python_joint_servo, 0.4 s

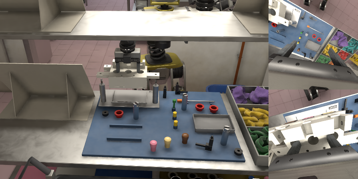R joints 124 62 -115 123 -74 86 -110, 355 -243 1043, 0 0 -100, 22 98 0, 78. L joints 125 16 -94 74 -58 104 -119, 438 48 1224, 0 0 -100, 0 100 0, 110. Torso joints 430. Base. Camera 1402 -374 1637, -83 12 -54, 16 99 -2
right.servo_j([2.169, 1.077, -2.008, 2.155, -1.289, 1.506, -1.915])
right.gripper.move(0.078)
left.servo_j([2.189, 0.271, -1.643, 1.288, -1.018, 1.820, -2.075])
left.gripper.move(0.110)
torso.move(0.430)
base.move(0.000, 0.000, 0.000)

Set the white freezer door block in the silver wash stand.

right.servo_j([2.163, 1.074, -2.007, 2.155, -1.289, 1.504, -1.912])
right.gripper.move(0.068)
left.servo_j([2.190, 0.273, -1.643, 1.293, -1.018, 1.819, -2.073])
